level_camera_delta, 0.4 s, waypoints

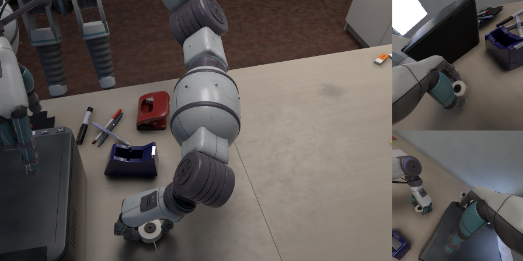R -280 462 369, 0 100 0, 24 0 -97, 83, tips 21 -14 152, 22 125 154, 8 54 93. L -100 735 319, 0 100 0, 99 0 11, 44, tips 22 -24 153, 34 -89 155, 9 -88 154. Camera 764, 0 77 64, 100 -1 0

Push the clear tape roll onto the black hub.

R500500500500500500501t500500500i500504498m500500500 L500485500500500500485t501483497i499510498m500509498
